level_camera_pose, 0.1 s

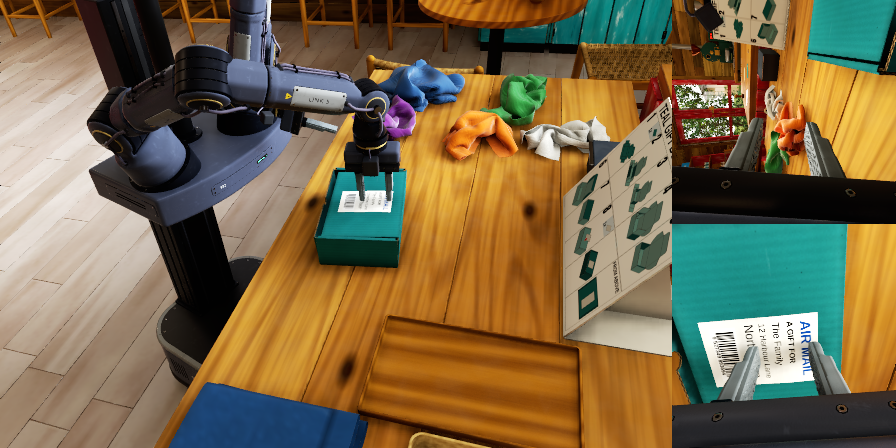R 24 715 979, 3 100 0, 99 -3 -16, 47. L -60 635 1179, 94 31 -16, -30 95 6, 40. Base. Camera 808, -5 63 78, 100 9 0
R506679495503600500599497484047 L485659545594531484470595506040 B500500500

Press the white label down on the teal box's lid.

R506681495503600500599497484047
